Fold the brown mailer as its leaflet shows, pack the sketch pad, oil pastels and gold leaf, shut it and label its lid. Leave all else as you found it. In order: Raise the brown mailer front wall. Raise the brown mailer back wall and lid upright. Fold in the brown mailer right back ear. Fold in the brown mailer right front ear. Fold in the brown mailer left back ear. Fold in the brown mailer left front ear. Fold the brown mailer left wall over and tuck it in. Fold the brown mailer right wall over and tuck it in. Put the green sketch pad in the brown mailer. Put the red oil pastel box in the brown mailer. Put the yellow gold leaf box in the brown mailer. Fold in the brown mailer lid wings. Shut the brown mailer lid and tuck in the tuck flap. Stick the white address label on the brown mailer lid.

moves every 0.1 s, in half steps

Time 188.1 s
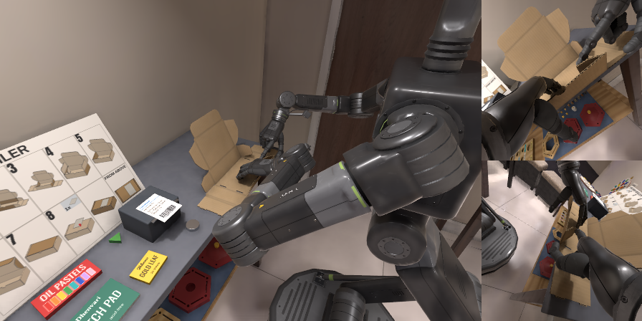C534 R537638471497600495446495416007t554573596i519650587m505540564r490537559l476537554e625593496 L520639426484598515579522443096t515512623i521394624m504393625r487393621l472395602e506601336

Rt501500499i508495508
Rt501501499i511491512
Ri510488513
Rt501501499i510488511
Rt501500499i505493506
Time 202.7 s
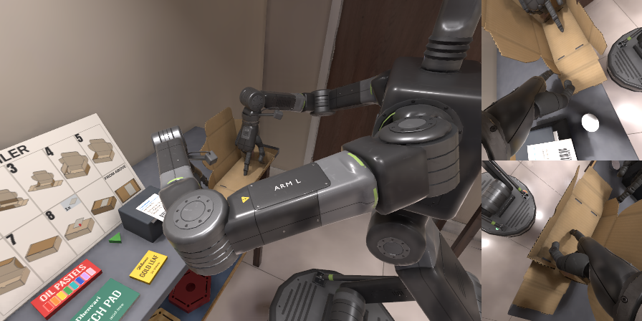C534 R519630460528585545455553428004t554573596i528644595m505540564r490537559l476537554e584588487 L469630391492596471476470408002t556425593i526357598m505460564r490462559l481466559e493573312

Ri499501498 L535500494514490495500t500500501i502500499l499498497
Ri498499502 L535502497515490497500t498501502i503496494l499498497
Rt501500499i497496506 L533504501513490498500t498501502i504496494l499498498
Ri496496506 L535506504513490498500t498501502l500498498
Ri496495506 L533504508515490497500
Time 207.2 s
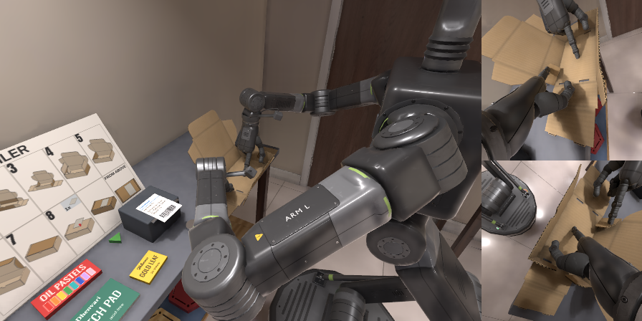C534 R520631460529584546456554429006t557574594i528650587m505540564r490537559l476537554e584588487 L488638406500600506510506401007t555426595i523349586m505460564r490462559l479463554e500584301

Rt498499502i498499502 L497480472494514499500i500506508
Ri498498503 L488480469493516500500t501499499i510509513
Rt498499501i498498503 L478486466492520499500t501499499i510511513
Ri498495507 L472492468491520501500i507505505
Ri498491512 L470496472491522501500t501500499i501499498
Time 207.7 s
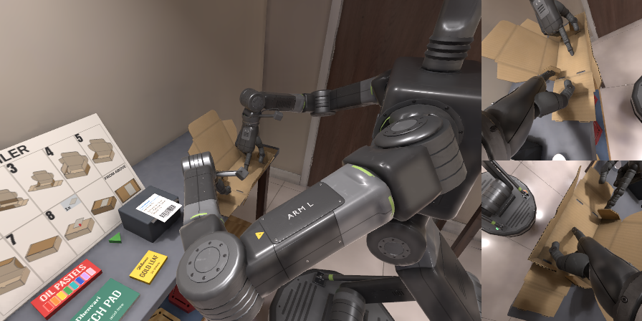C534 R519631460528585545456553428006t554574596i527649589m505540564r490537559l476537554e584588487 L485634398500600500496500400000t556425593i528361602m505460564r490462559l479463554e499579299

Ri498490513 L468502479491522501500t500500501i499496496
Ri498490513 L463506487490520500500t498501502i498497497
Rt501501499i499491511 L461506501493518500500t498501502
Ri500495506 L461504514496514501500t498501502
Ri501500500 L462500523500512500500
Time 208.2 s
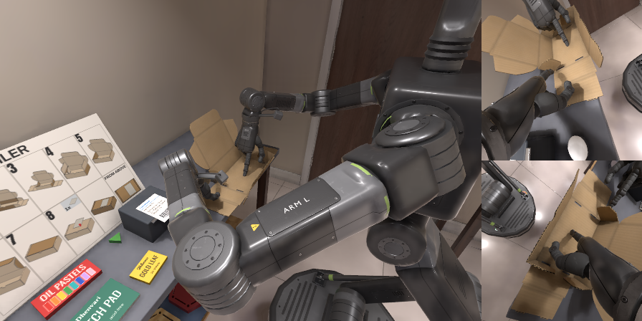C534 R519630459528585544455552427003t555574595i527645596m505540564r490537559l476537554e584588487 L476635395499600495480495402003t555426595i527357597m505460564r490462559l479463554e497578304

Rt501500499i502504495 L462500523500512500500
Rt501500499i502504494 L462500523500512500500
Rt501500499i501504494 L462500523501512502500
Rt501500499i500504494 L469502525503510500500t501500499
Rt501500499i499503495 L478504528504510499500
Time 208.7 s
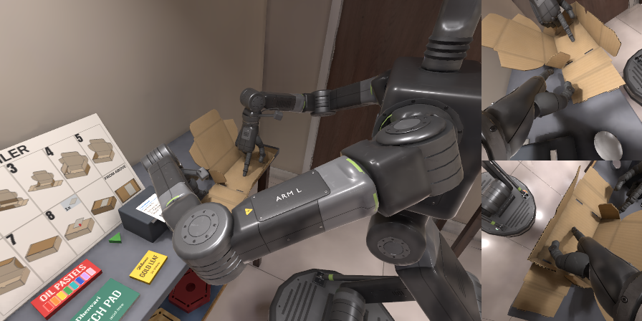C534 R520631460528585545455553428005t556574594i528649589m505540564r490537559l476537554e584588487 L467636400499600495471495404003t554426596i527357597m505460564r490462559l479463554e495580314

Rt500500501i498500500 L490506534506510498500e495504541
Rt498500502i498497505 L499508536509508499500t501499499
Ri498495508 L502508530507506500500
Rt498499502i498493510 L504506522506504498500t501500499
Ri498491511 L504500509t501500499
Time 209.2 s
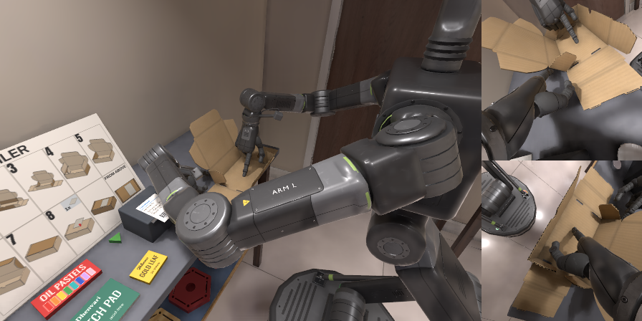C534 R519631460528585545456553428006t555574595i527649589m505540564r490537559l476537554e584589487 L465638408501600501465501406002t556426594i527357597m505460564r490462559l479463554e494581322

Ri499491512 L508498501t501500499
Ri499489513 L512496496
Rt500500499i500489512 L515496494
Rt501500499i501492510 L516494495t498500502
Rt501501499i501492508 L516494495
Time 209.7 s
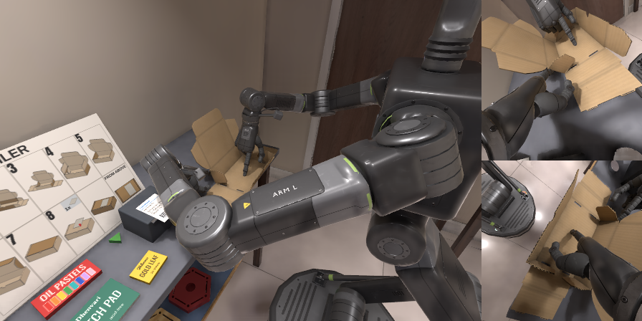C534 R519630459528585544455552427004t554573595i527644596m505540564r490537559l476537554e584589487 L468638408501600501465502406002t556426594i527357597m505460564r490462559l479463554e494582320

Ri501493507 L515492497
Rt501501499i500496504 L515492494t499501501
Rt501500499i499494506 L515490494i501499499
Rt501500499i499493507 L515490494
Rt501500499i498492508 L514492495i502498499
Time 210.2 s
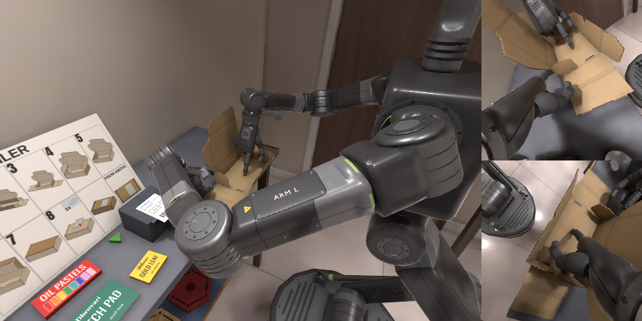C534 R519631459528585544455552427003t556574594i527645595m505540564r490537559l476537554e584589487 L471636407501600501465502406003t554427596i526356597m505460564r490462559l479463554e495581317

Rt501500499i498491510 Lt501500499
Rt501500499i498492509 Lt501499499i503500500
Rt500500501i498493508 Li503496495
Rt498500502i498492509 L503498500t501499499
Ri498491510 Li502496494
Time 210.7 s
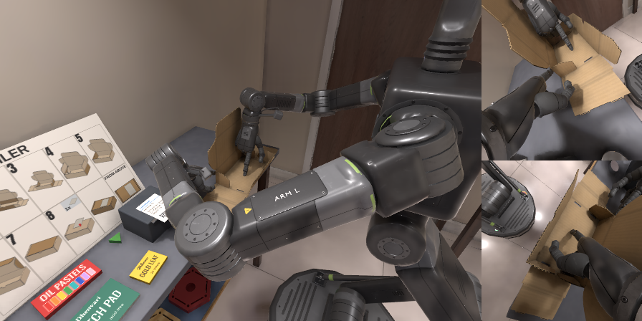C534 R519631459528586544455552427003t556574594i527644596m505540564r490537559l476537554e584589487 L471636406501600501465502406004t555426595i528354594m505460564r490462559l479463554e495581316

Rt498499501i498490510 Lt501500499i501496494
Rt499499501i499493507 Lt501500499i500496494
Ri499496504 L503496500t501500499i499496494
Ri500497503 L504496502t501500499i499498496
Rt500500499i500497503 Lt500500501i499500500
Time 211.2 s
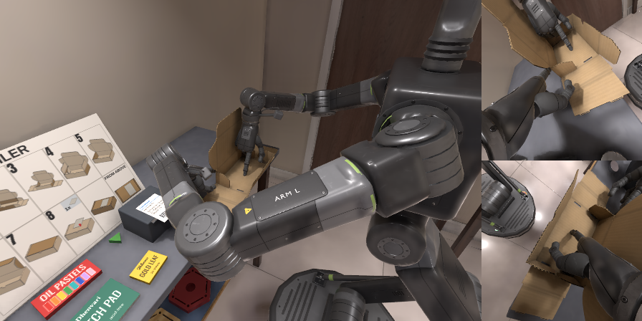C534 R519630459528586544455552427004t554573596i527644596m505540564r490537559l476537554e584589487 L472636406501600501465502406006t557426593i527350587m505460564r490462559l479463554e495581316

Rt501501499i500497503 L501496502t498500502i500502503
Ri500496504
Ri500495505 Lt498501502i502502503
Rt501500499i500494507 Li501501502
Ri500493508 Li501500500
Rt501500499 L496498501i501500499
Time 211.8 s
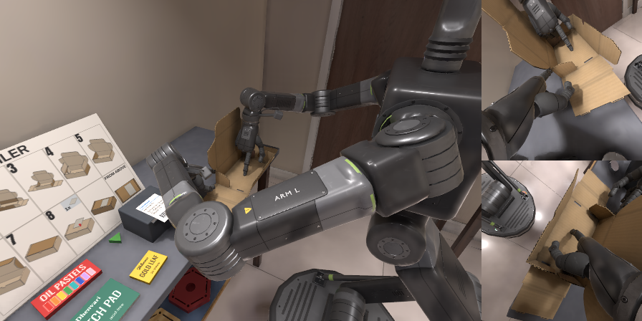C534 R519631460528586544455552427003t556574594i527644596m505540564r490537559l476537554e584589487 L472636406501600501465502406005t554427596i527353593m505460564r490462559l479463554e495581316

Rt501500499i499493508 L487498502t500500499i502499498
Ri499493508 L479496495498500501500t501500499i501501501
L477492482495498504500i499503504
Rt498500502i499492508 L483488470494498505500t501499499
Ri499494506 L495484462492498503500i499502503
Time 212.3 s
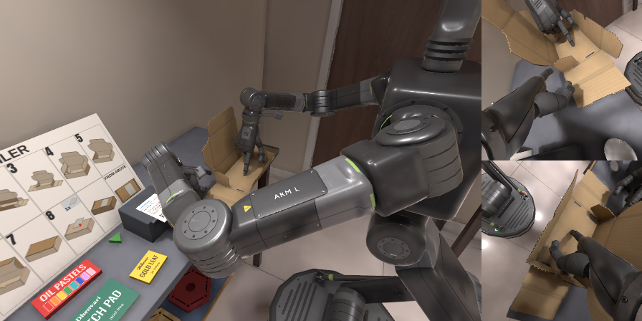C534 R519630459528586544455552427003t556574594i527643597m505540564r490537559l476537554e584589487 L467635403500600499466499406004t555426595i527356596m505460564r490462559l479463554e494580316

Ri499496504 L514484465t501499499e500482466
Rt498499501i499496503 L529486469t501500499
Rt499499501 L540490473t501500499
Ri499496504 L543492474t501500499
Ri499496506 L544492473500502500500t500500501
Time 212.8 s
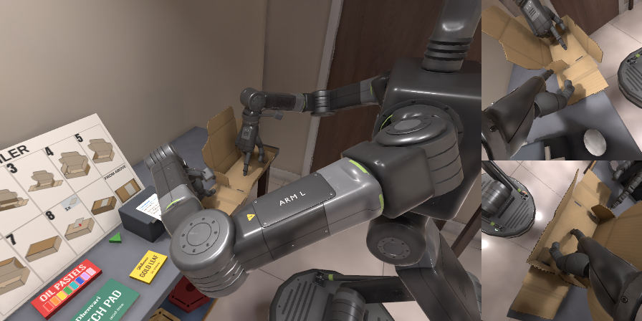C534 R519631459528585544455552427004t554573596i527644595m505540564r490537559l476537554e584589487 L473632396499600497466497406003t557426593i527356597m505460564r490462559l479463554e495577307

Rt501501499i499496506 L544492473t498500502
L543492471500502500500
Ri499494506 L540492471502502499500t498501502
Rt501500499i499495505 L540494471502504499500
Rt501500499i500497503 L539494469502504499500
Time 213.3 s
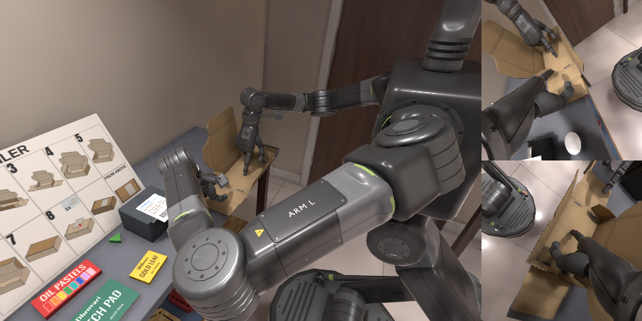C534 R519630459528586544455552427003t555574595i527644596m505540564r490537559l476537554e584589487 L483631389499600498464498407003t554426596i527356597m505460564r490462559l479463554e499576297

Rt501500499i500496504 L538492470502504499500
Rt501500499i500495505 L538492470503502498500t501500499
Rt501500499 L539494472503502498500
Rt501500499i500494506 L539496469503502498500
Rt500500501i500494507 L539500469505504496500t501499499
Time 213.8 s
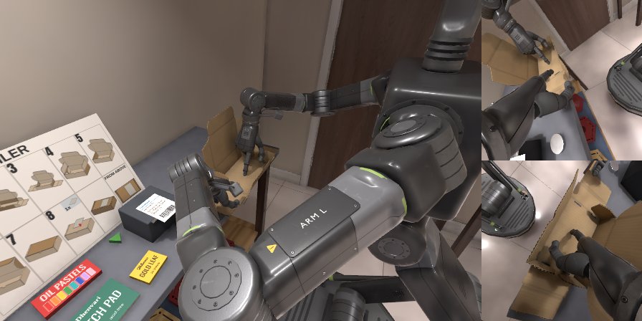C534 R519630459528585544455552427003t557574593i527644596m505540564r490537559l476537554e584589487 L492630382500600500462500408003t555426596i527356597m505460564r490462559l479463554e503575288

Rt498500502i500493508 L538502467505504496500
Ri500494507 L537508473506502498500t501499499
Rt498499502i500494507 L536512479506502498500t501500499
Ri500494507 L535522490t501500499e511496482
L530532498t501500499
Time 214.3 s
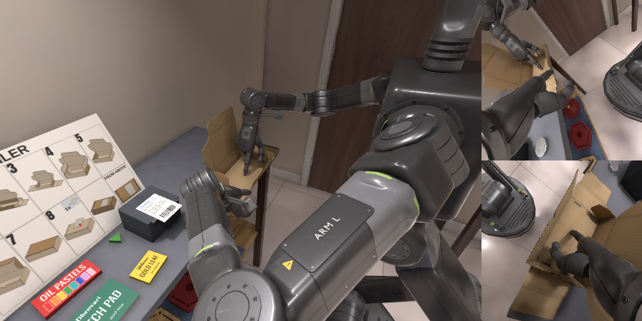C534 R519630459528586544455552427003t554573596i527643597m505540564r490537559l476537554e584589487 L500632376502600505460505409003t557426594i527356597m505460564r490462559l479463554e508573280

Ri500496504 L525534504t499500500
Rt500500499i500500499 L519528506t498501502
Rt501501499i501503496 L512516506
Ri500501497 Lt498501502
Rt501501499i500499500
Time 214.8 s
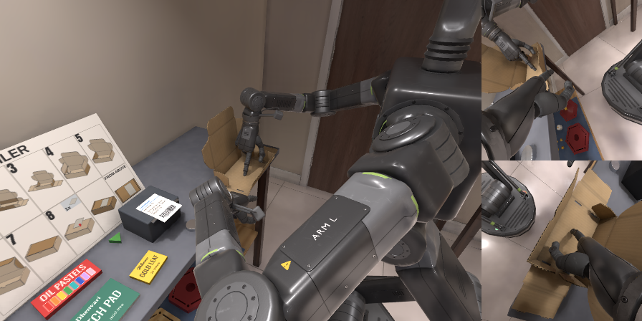C534 R520631460528585544455552428004t555574595i527646594m505540564r490537559l476537554e584589487 L504638377502600505460505409003t555427596i527356597m505460564r490462559l479463554e508575281

Rt501500499i500497504 Lt499500500
Rt501500499i500495507
Rt501500499i500496506 Lt501500499
Rt501500499i500495507 L501500502
Rt501500499i500494508 L500500500t501500499
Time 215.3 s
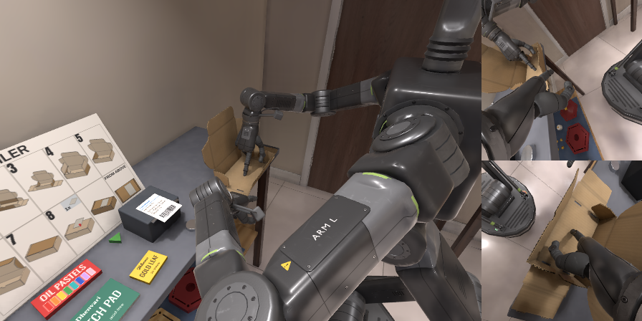C534 R519630460528585544455552428003t556574594i527645595m505540564r490537559l476537554e584589487 L504638377502600505460505409003t555427595i527356597m505460564r490462559l479463554e508575281

Ri499492509 L498500501t501499499
Ri500497503
Rt498500502i500501498 Lt501499499
Ri501503495 Lt501500499
Ri501501497 Lt501500499
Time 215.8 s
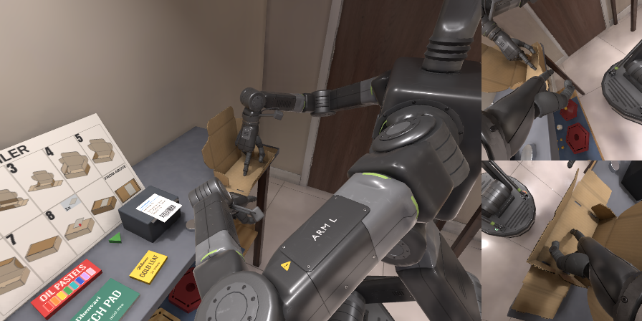C534 R519631460528585544455552428004t555574595i527646594m505540564r490537559l476537554e584589487 L504638377502600505460505409002t556426594i527356597m505460564r490462559l479463554e508575281

Rt498499501i500498501 Lt501500499
Rt499500501i500496506 L497500502t500500501
Ri500496506 L492502506t498500502
Ri500496506 L485504511500498500500
Rt501500499i500496506 L484504512t498501502
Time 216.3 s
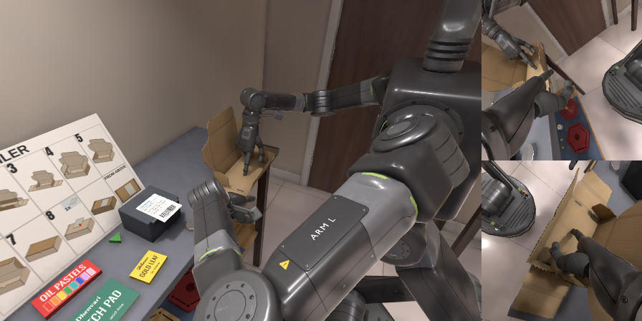C534 R519631460528585544455552428004t554574596i527645594m505540564r490537559l476537554e584589487 L502639378502600505460505408003t555426595i527356597m505460564r490462559l479463554e507576282

Ri500495506 L481500511500498500500
Rt501500499i499493508 L480496510
Rt501500499 L478494511
Rt501500499 L477494512t500500499i500500499
Rt501500499i500495505 L478494514t501500499i500498496
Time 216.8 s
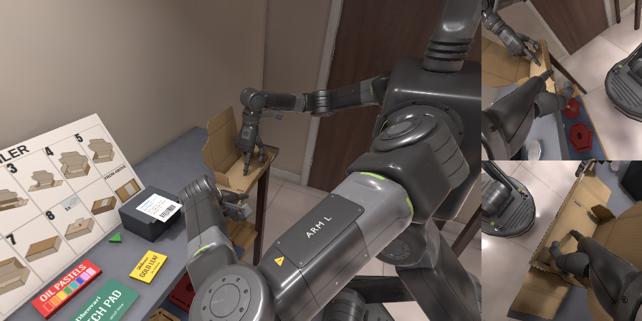C534 R519630459528585544455552427003t556574594i527644597m505540564r490537559l476537554e584589487 L497639380502600505461505408003t554427596i527356597m505460564r490462559l479463554e506577285

Ri500498502 L479494515i499497496
Rt501500499i500499501 L483492517t501499499i498498498
Ri500498502 L485492521i498500501
Rt501501499 L486492522t501499499i497503503
Rt500501500i500496504 L486492522t501500499i497504504
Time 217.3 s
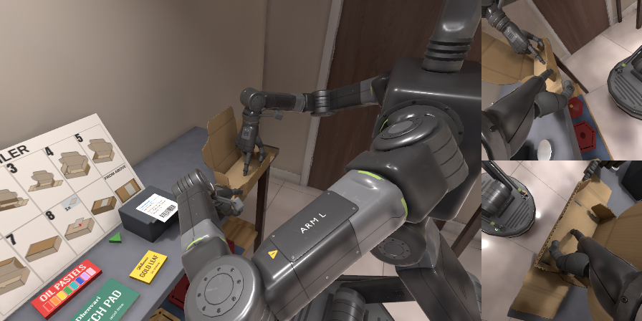C534 R519631460528585544455552428003t557574593i527645595m505540564r490537559l476537554e584589487 L493638384502600505461505408003t556426595i527356597m505460564r490462559l479463554e504578289

Rt498500502i500495506 L490492524t501500499i497504503
Ri500493507 L493494525t501500499i498501501
Rt498499502i500492509 L497496527t501500499i498498499
Ri499491510 L499496526t500500501i499499500
Ri499492509 L504496526t498500502i501497497
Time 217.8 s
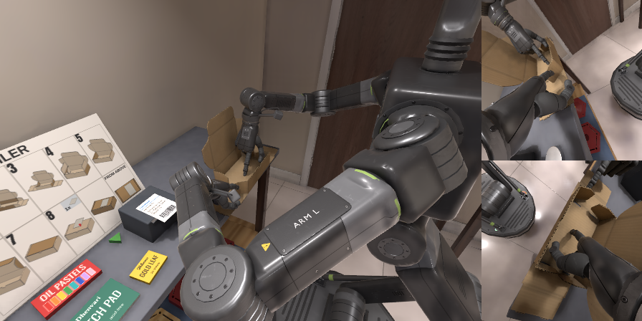C534 R519630459528585544455552427003t555574595i527644597m505540564r490537559l476537554e584589487 L491637390502600505461505408001t557426593i525359600m505460564r490462559l479463554e501580294

Ri499492509 L509494526i502494493
Ri499492508 L512496523500498500500t498501501i503492489
Rt501500499i499494506 L515496524t499501501i503493491
Ri499497503 L516498523500498500500i502496494
Rt501500499i500498502 L521500522500496500500i501496494e494498512
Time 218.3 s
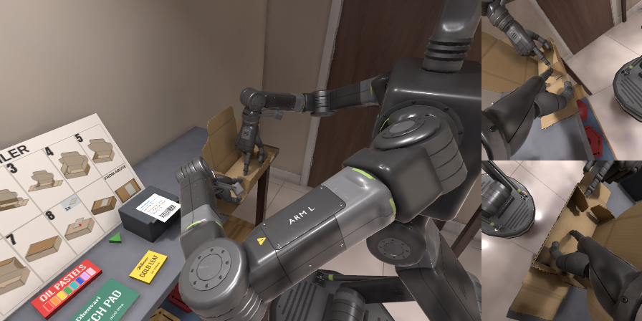C534 R519630459528586544455552427003t555574595i527643597m505540564r490537559l476537554e584589487 L493636395502600505462505408005t554426596i529352592m505460564r490462559l479463554e500581298

Rt501500499i500498501 L523502518t500500499i499496494
Ri500498501 L525502514500496500500t501500499i497498496
Rt501501499 L525502511500496500500i496500500
Ri499497505 L526502508t501499499i497505507
Rt501501499i499496506 L522502506500496500500t501499499i500510513
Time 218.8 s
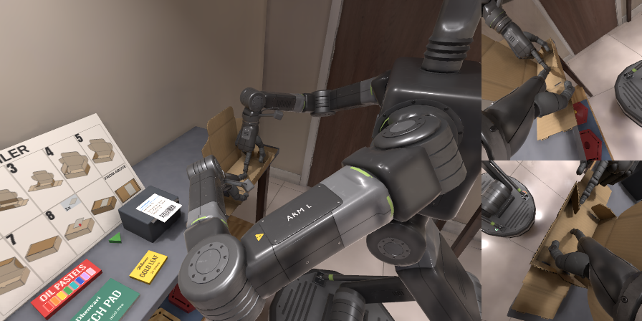C534 R519631460528585544455552427003t557575594i527645595m505540564r490537559l476537554e584589487 L499637398502600505465506407006t555426595i524350588m505460564r490462559l479463554e500581299

Rt500500501 L517502503i503510513
Rt498499502i499494507 L510504500498498501500t501500499i506511513
Rt498499502i499493508 Lt501500499i507512512
Rt498499502i500494506 Lt501500499i507512512
Ri500497503 Lt500500501i504512512
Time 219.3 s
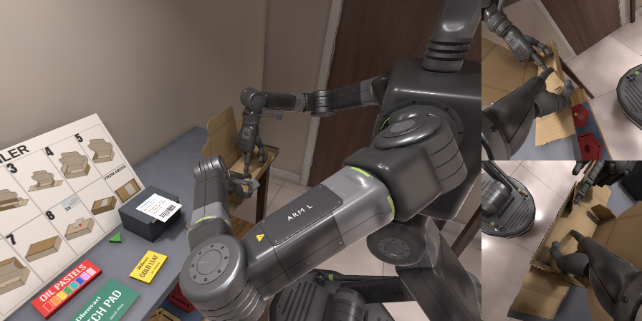C534 R519630459528586544455552427003t555574596i526644597m505540564r490537559l476537554e584589487 L501636400503600507467507406003t557426593i531354594m505460564r490462559l479463554e500582299

Ri501499500 Lt498500502i499511512
Ri501498502 Li494511512
Rt501500499i500496503 Lt498501501i490511511
Ri500495506 L493508490t499501501i488511511
Rt501500499i500493508 L485508489i492511511
